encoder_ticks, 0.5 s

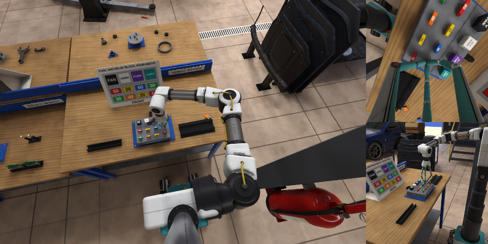R joints 81 19 -100 85 -98 76 -113, 492 39 83, 1 1 -100, 100 2 1, 7, tips 0 -10 199, 9 4 199, -8 5 198. Torso joints 494. Base. Camera 34 -16 1136, 40 -7 -91, -18 -98 0
2975,2259,908,3015,936,2911,765,7,0,-10,199,9,4,199,-8,5,198,494,0,0,2048

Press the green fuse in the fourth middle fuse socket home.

2987,2267,912,3055,942,2927,793,10,0,-11,199,10,7,200,-10,6,200,493,-1,0,2048
